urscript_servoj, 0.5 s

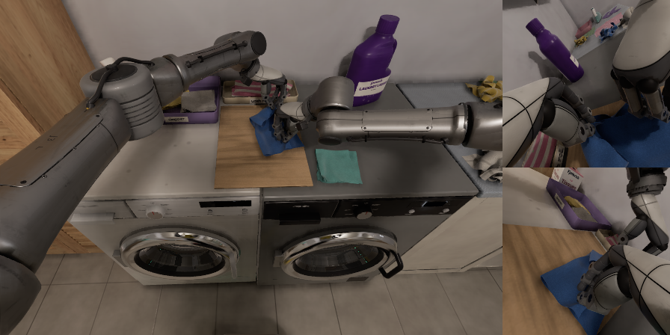R joints 71 53 -84 106 48 -41 50, 695 -100 44, 5 4 -100, 80 60 7, 0, tips 18 44 133, 25 61 135, 7 60 135, -11 57 132. L joints 84 16 -71 43 108 -49 -37, 815 -77 79, 4 -11 -99, -36 93 -12, 0, tips 18 -45 133, 24 -59 136, 6 -60 135, -11 -54 131. Torso joints 703. Base. Head 0 49. Camera 135 -1 549, 66 0 -76, 0 -100 0
servoj([1.2381, 0.9240, -1.4710, 1.8456, 0.8445, -0.7078, 0.8651]) # right
rq_move(255) # right
set_thumb([0.018, 0.044, 0.133]) # right
set_index([0.025, 0.061, 0.135]) # right
set_middle([0.007, 0.060, 0.135]) # right
set_ring([-0.011, 0.057, 0.132]) # right
servoj([1.4650, 0.2768, -1.2319, 0.7447, 1.8910, -0.8537, -0.6399]) # left
rq_move(255) # left
set_thumb([0.018, -0.045, 0.133]) # left
set_index([0.024, -0.059, 0.136]) # left
set_middle([0.006, -0.060, 0.135]) # left
set_ring([-0.011, -0.054, 0.131]) # left
set_torso([0.703])
set_base([0.000, 0.000, 0.0000])
set_head([0.0002, 0.8514])

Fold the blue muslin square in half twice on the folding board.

servoj([1.2366, 0.9238, -1.4775, 1.8351, 0.8601, -0.6865, 0.8371]) # right
set_thumb([0.018, 0.052, 0.132]) # right
set_index([0.024, 0.053, 0.134]) # right
set_middle([0.007, 0.054, 0.134]) # right
set_ring([-0.011, 0.055, 0.131]) # right
set_thumb([0.020, -0.065, 0.124]) # left
set_index([0.022, -0.045, 0.129]) # left
set_middle([0.006, -0.052, 0.132]) # left
set_base([0.000, 0.000, -0.0001])
